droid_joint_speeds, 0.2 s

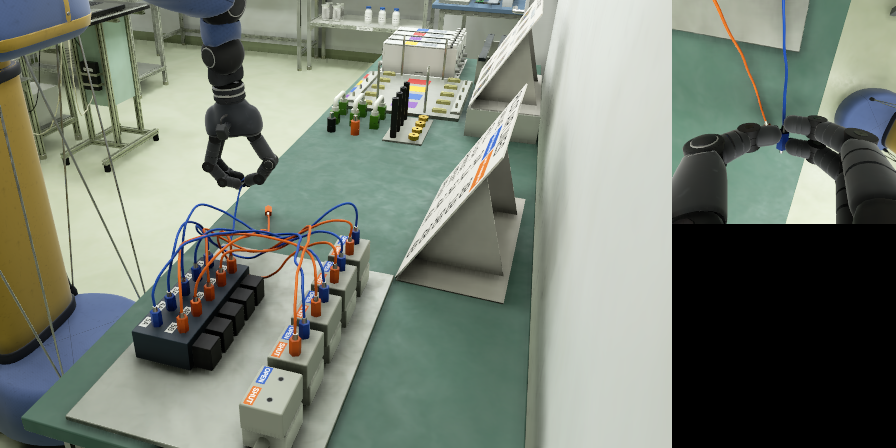R joints 94 40 -115 108 -64 -8 -28, 720 -212 87, 8 3 -100, -99 -8 -8, 3, tips 0 -15 159, 15 9 160, -15 13 161. Torso joints 848. Camera 1176 -1233 622, -22 84 -49, 97 26 2

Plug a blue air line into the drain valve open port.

[0.27, 0.24, 0.10, 0.11, -0.14, 0.15, 0.84, 1.00, 0.000, 0.000, 0.000, 0.000, 0.000, 0.000, 0.000, 0.000, 0.000, 0.007]
